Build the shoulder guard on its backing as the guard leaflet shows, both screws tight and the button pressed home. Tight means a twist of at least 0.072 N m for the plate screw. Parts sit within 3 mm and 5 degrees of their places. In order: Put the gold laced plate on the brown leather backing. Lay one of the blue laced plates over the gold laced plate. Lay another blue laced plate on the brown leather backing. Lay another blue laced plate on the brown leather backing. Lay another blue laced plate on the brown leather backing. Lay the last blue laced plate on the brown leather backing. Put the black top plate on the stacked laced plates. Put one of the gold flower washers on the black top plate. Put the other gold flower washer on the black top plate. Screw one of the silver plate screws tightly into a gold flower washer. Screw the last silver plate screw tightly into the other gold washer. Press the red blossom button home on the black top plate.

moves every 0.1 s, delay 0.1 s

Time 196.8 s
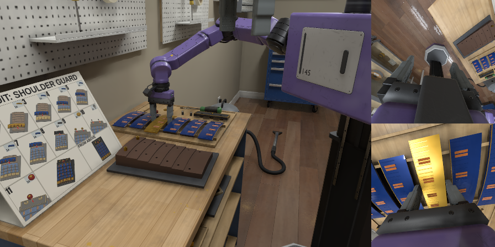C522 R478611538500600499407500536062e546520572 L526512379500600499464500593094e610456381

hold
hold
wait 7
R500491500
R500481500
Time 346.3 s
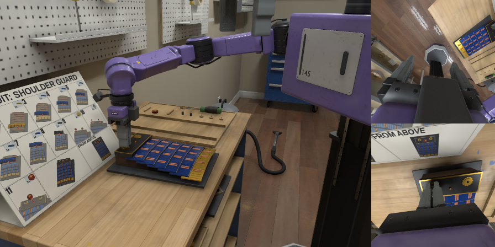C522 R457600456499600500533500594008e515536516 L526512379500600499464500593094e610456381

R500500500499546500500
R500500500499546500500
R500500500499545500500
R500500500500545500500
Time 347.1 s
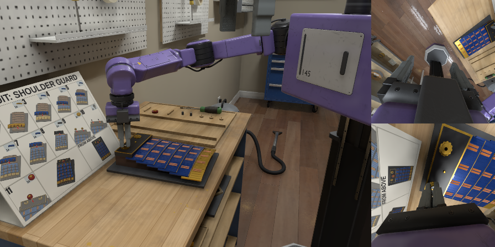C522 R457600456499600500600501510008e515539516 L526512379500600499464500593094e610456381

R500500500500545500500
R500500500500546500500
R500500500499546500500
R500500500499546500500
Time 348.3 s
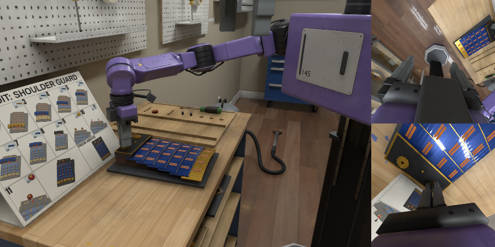C522 R457600456500600500557500418016e516542516 L526512379500600499464500593094e610456381

hold
hold
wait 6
R500501500
hold
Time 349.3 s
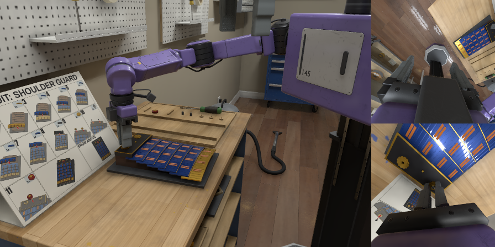C522 R457600456500600500557500418015e515539517 L526512379500600499464500593094e610456381

hold
hold
R501500500500500500496
hold
R500500500500500500497
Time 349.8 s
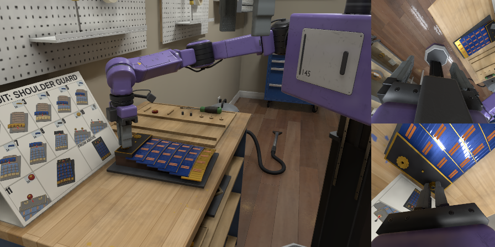C522 R456600456500600500557500418015e515540517 L526512379500600499464500593094e610456381

R500500500500500500497
hold
hold
hold
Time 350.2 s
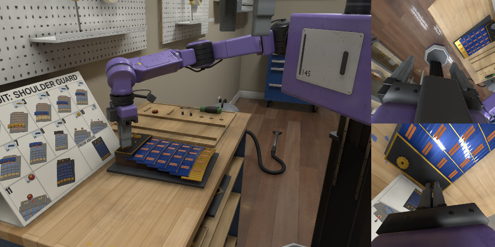C522 R457600456500600500557500418009e515540517 L526512380500600499464500593094e610456381

R500499500500499500497
hold
hold
hold
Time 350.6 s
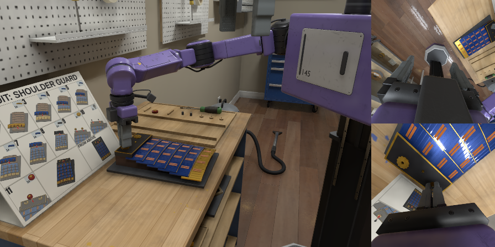C522 R457600456500600500558500418008e515540517 L526512379500600499464500593094e610456381

hold
hold
hold
hold
hold
hold
hold
hold
hold
R500500500500500500507
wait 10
R500499500500493500500
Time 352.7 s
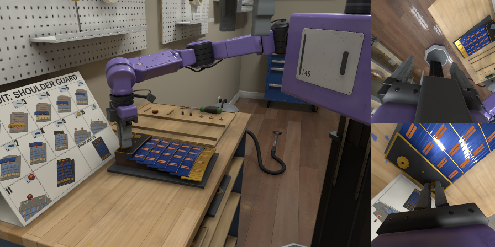C522 R457601456500600500558500418015e515540517 L526512379500600499464500593094e610456381

R500499500500481500500
R500500500500469500500
R501500500500464500500
R500500500500462501500
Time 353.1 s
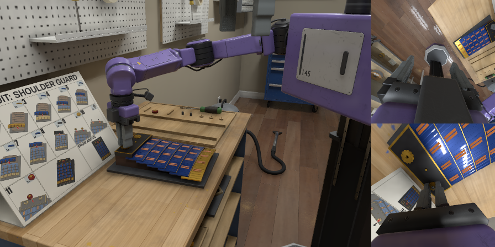C522 R457601456500600500576500435015e515539517 L526512379500600499464500593094e610456381

R500499500500463501500
R500500500500463501500
R501500500501463500500
R500500500501462500500
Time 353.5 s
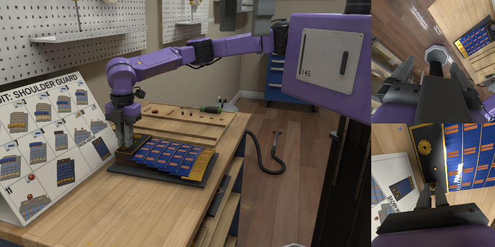C522 R457601456499600500597501476015e515537517 L526512379500600499464500593094e610456381

R500499500500462500500
R500500500500462500500
R500500501500463500500
R500500501500463500500
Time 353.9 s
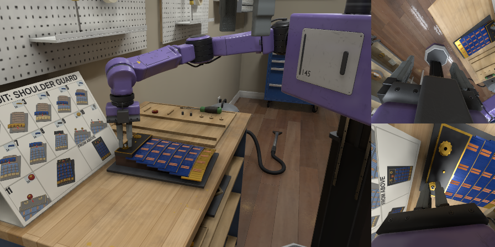C522 R457601456499600500597501523015e515535517 L526512379500600499464500593094e610456381

R500499500500463501500
R500500500500462501500
R500500500500462501500
R500500500500462500500
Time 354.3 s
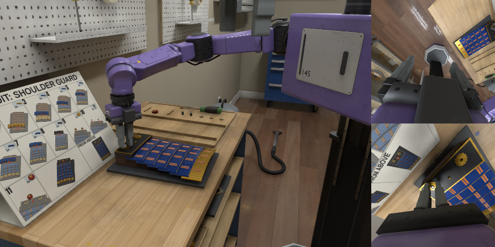C522 R457600456498600500581501559015e514534517 L526512379500600499464500593094e610456381

R500499500500463500500
R500499500501463500500
R500500500501463500500
R500500499500462500500
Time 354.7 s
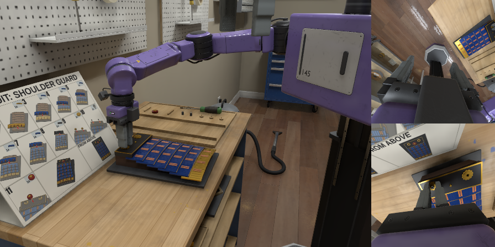C522 R457600456498600500540501591015e514532517 L526512379500600499464500593094e610456381

R500500499500462500500
R500499500500462501500
R500500500500463501500
R501500500500463500500
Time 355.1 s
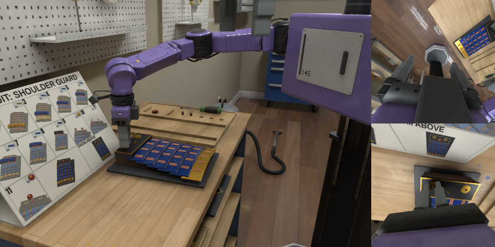C522 R457600456498600499495501600015e514531516 L526512379500600499464500593094e610456381

R500500500500463500500
R500500500500462500500
R500499500500469500500
R501500500500482500500
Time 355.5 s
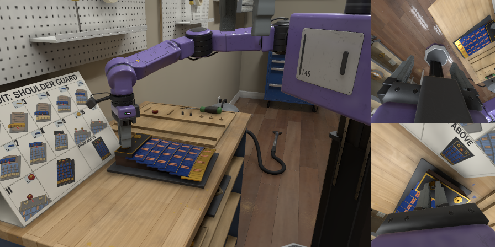C522 R457600457499600498451501587015e514530516 L526512379500600499464500593094e610456381

hold
R500500500
hold
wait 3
R500500500500500500496
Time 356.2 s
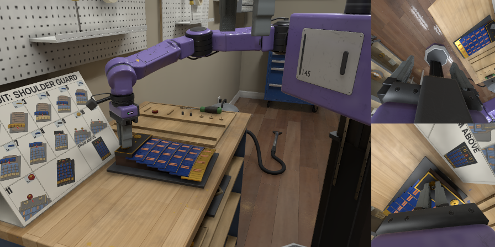C522 R457600457499600498442501582015e514529516 L526512379500600499464500593094e610456381

hold
R500500500500500500497
R500500500500500500497
hold
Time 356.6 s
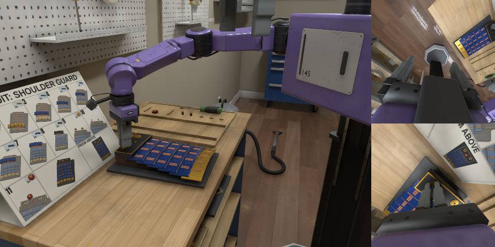C522 R457600457499600498442501582010e514529516 L526512379500600499464500593094e610456381

hold
hold
R500500500500500500497
hold
hold
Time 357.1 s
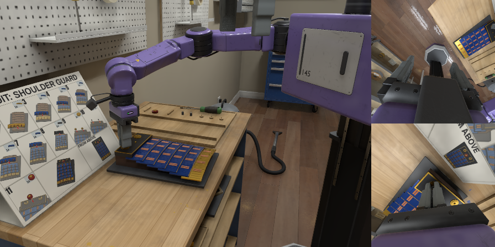C522 R457600457499600498442501582008e514529516 L526512379500600499464500593094e610456381

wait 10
R500500500500503500500
R500500500500509500500
R500500500500515500500
R500500501500518500500
R500500501500519500500
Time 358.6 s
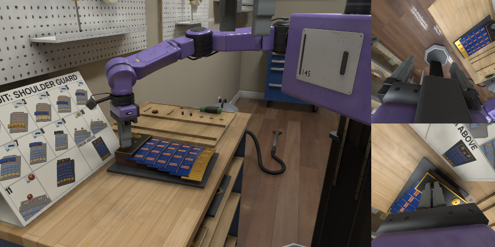C522 R457600457499600498450501586008e514529516 L526512379500600499464500593094e610456381

R500500501500519500500
R500500501500519500500
R500500500500519500500
R500500500500519500500
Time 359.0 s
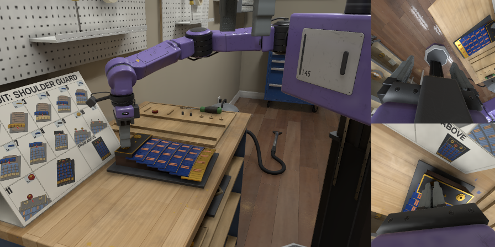C522 R457600456498600499471501596008e514530516 L526512379500600499464500593094e610456381

R500500500500519500500
R500500500500519500500
R500500501500519500500
R500500501500518500500
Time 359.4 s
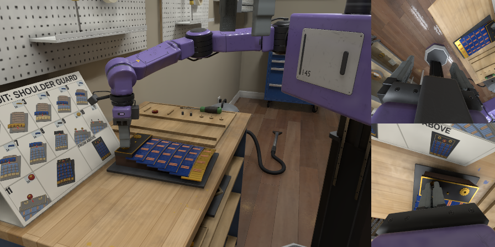C522 R457600456498600499494501600008e514530516 L526512379500600499464500593094e610456381

R500500501500518500500
R500500500500518500500
R500500500500519500500
R500500500500519500500
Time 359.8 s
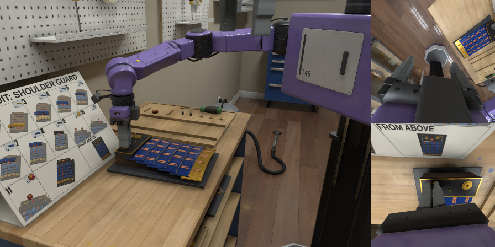C522 R457601456498600499517501599008e514531517 L526512379500600499464500593094e610456381

R500500500500519500500
R500500500500515500500
R500500500500509500500
hold
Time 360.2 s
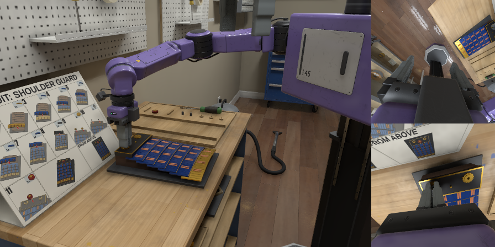C522 R457601456498600500539501592008e514531517 L526512379500600499464500593094e610456381

hold
hold
R500500500500507500500
R500500500500521499500
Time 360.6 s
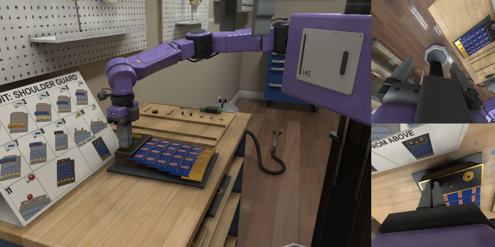C522 R457601456498600500542501591008e514531516 L526512379500600499464500593094e610456381

R500500500500534499500
R500500500500540500500
R500500500500541500500
R500500500500541500500
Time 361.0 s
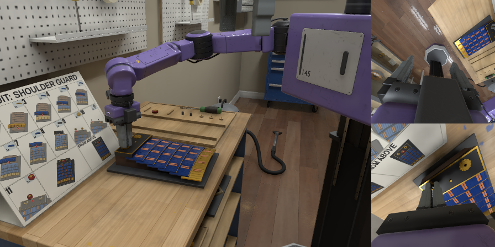C522 R457601456498600500574501568008e514532516 L526512379500600499464500593094e610456381

R500500500499542500500
R500500500500542500500
R500500500500541500500
R500500500500541499500
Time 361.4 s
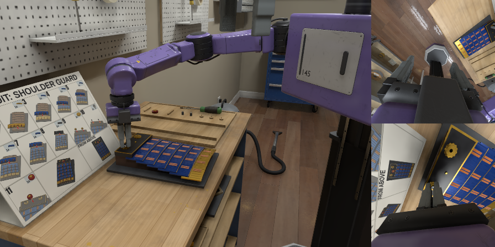C522 R457601456499600501597501523008e514533517 L526512379500600499464500593094e610456381

R500500500499541500500
R500500500499541500500
R500500500500541500500
R500500500500541499500
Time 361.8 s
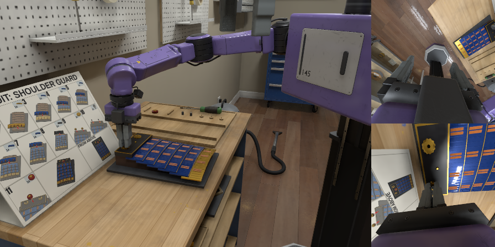C522 R457601456499600500596501473008e514534517 L526512380500600499464500593094e610456381

R500500500500542499500
R500500500499534500500
R500500500500520500500
hold
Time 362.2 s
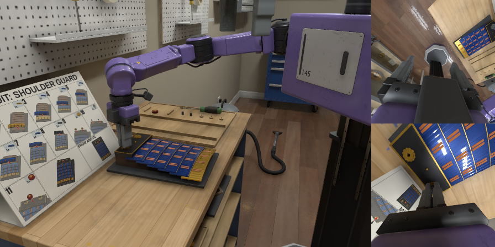C522 R457601456500600500573500432008e515536516 L526512379500600499464500593094e610456381

hold
R500500500500500500500
hold
R500500500500500500507
hold
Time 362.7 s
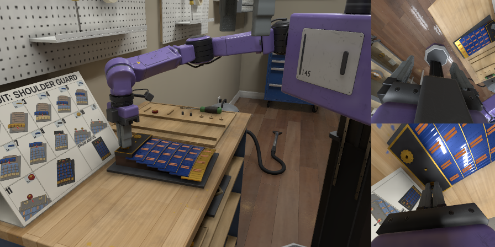C522 R456601456500600501571500430008e515536516 L526512379500600499464500593094e610456381

hold
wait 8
R500500500500493500500
R500500500500481500500
R500500500500469500500
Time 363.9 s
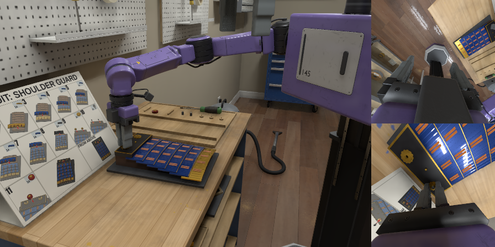C522 R456601456500600501572500431015e515536516 L526512379500600499464500593094e610456381

R500499500500464500500
R500499500500462501500
R500500501500462501500
R501500501500462501500
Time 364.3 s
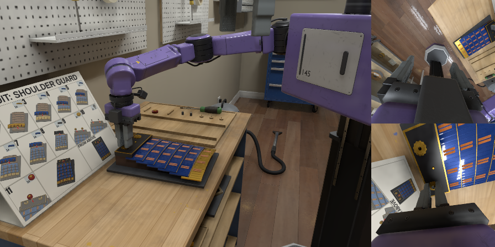C522 R457601456500600501594501465015e514534516 L526512379500600499464500593094e610456381

R501500501500463500500
R500499500500463500500
R500500499501463500500
R500500499501462500500
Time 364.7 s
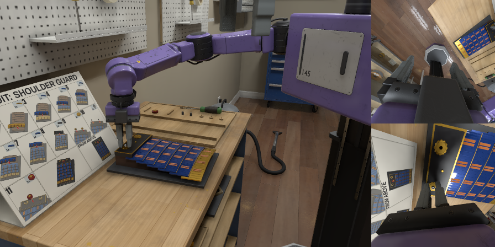C522 R457601456499600500599501511015e514533517 L526512380500600499464500593094e610456381

R500500499500462500500
R500499500500463500500
R500499500500463501500
R500500500500463501500
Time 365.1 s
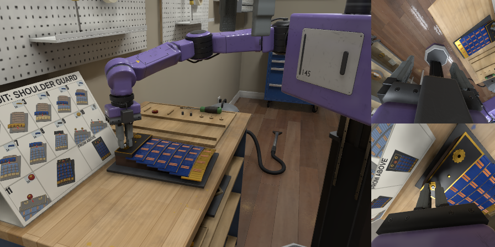C522 R457601456499600500584501554015e514532516 L526512379500600499464500593094e610456381

R501500500500462500500
R500500500500462500500
R500500500500462500500
R500500500500463501500
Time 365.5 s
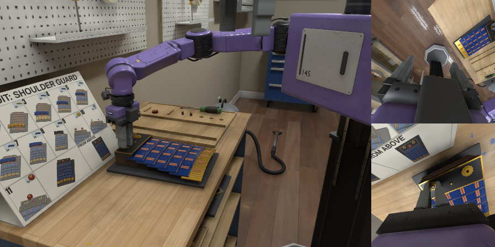C522 R457601456498600500550501586015e514530516 L526512379500600499464500593094e610456381

R500499500500463501500
R500500500500463500500
R500500500500462500500
R500500500500462500500
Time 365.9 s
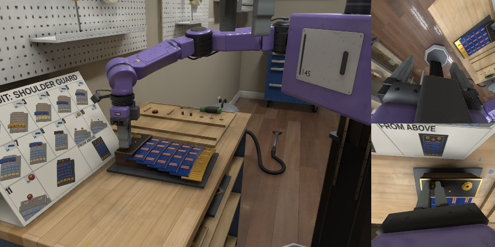C522 R457601456498600499507501600015e514529516 L526512379500600499464500593094e610456381

R500499500500462501500
R500500501500463500500
R500500500500463500500
R501500500500463500500
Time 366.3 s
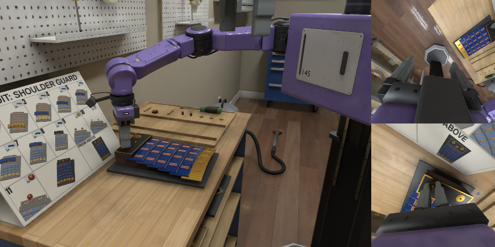C522 R457601456498600498466501594015e514528516 L526512379500600499464500593094e610456381

R501500500500469501500
hold
R500500500500493500500
hold
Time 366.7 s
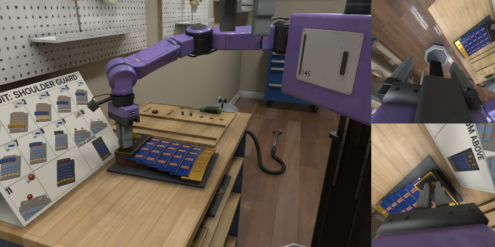C522 R457601457499600498429501571015e514527516 L526512379500600499464500593094e610456381

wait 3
R500499500
hold
hold
R500500500500500500496
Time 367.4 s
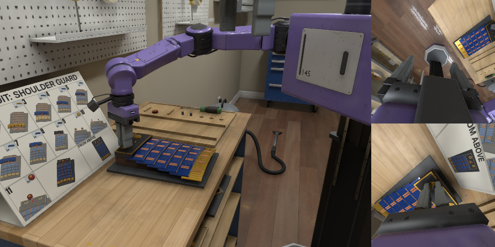C522 R457601457499600498429501570015e514527516 L526512379500600499464500593094e610456381

hold
R500500500500500500497
hold
R500500500500500500497
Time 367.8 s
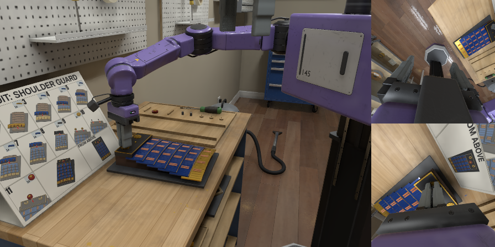C522 R457601457499600498429501570009e514527516 L526512379500600499464500593094e610456381

hold
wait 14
R500500500500509500500
R500500500500525500500
R500500500500539500500
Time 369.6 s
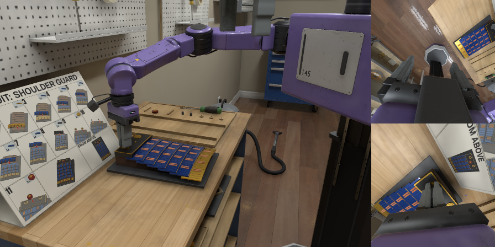C522 R457601457499600498429501570008e514527516 L526512379500600499464500593094e610456381

R500500500500547500500
R500500500500548500500
R500500500500549500500
R500500500500549500500
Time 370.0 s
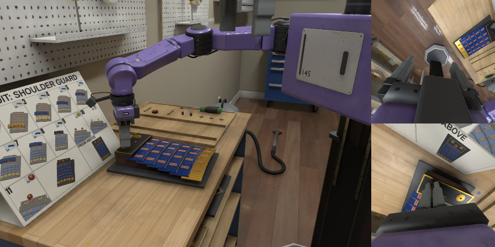C522 R457601456498600498475501597008e514528516 L526512379500600499464500593094e610456381

R500500500500549499500
R500500500500548499500
R500500500500548500500
R500500500500548500500
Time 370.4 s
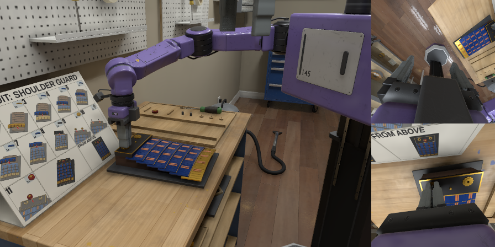C522 R457601456498600499534501594008e514529516 L526512379500600499464500593094e610456381

R500500500500548500500
R500500500499549500500
R500500500500549500500
R500500500500549500500
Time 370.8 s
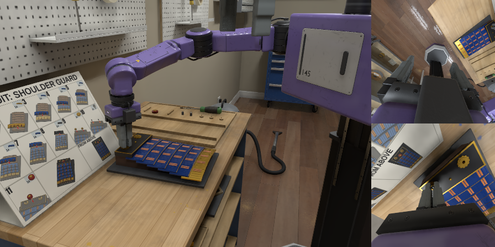C522 R457601456498600500581501559008e514530516 L526512379500600499464500593094e610456381

R500500500500548499500
R500500500499548499500
R500500500499548500500
R500500500499548500500
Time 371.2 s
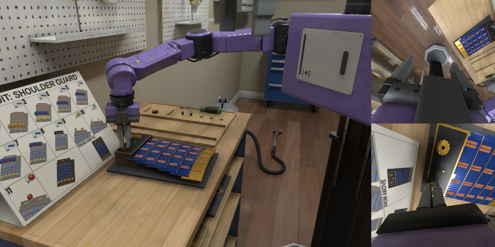C522 R457601456499600501600501503008e514531516 L526512379500600499464500593094e610456381

R500500500500548500500
R500500500500549499500
R500500500500540499500
R500500500500524500500
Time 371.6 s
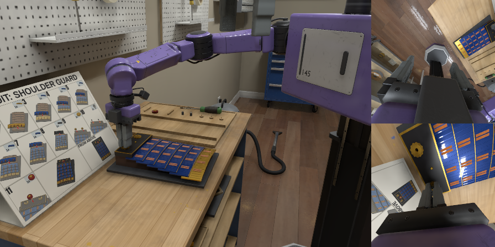C522 R457601456500600501584501446008e514533516 L526512379500600499464500593094e610456381

hold
hold
hold
R500500500500500500507
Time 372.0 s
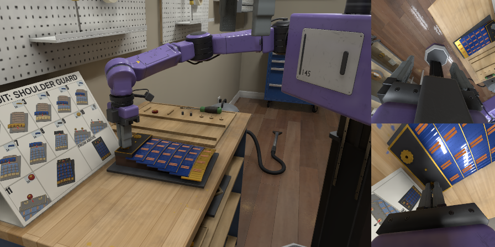C522 R457601456500600501571501430008e514533516 L526512379500600499464500593094e610456381

hold
hold
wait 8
R500500500500493500500
R500500500500481500500
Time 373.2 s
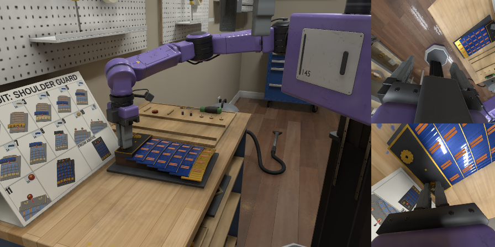C522 R456601456500600501571501430015e514533516 L526512379500600499464500593094e610456381

R500500500500469500500
R500499500500464500500
R500499500500462500500
R500499500500463501500
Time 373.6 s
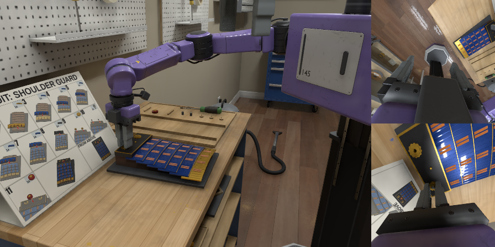C522 R457601456500600501589501454015e514532516 L526512379500600499464500593094e610456381

R500500500500462501500
R500500501500463501500
R501500500501462500500
R500500500501463500500
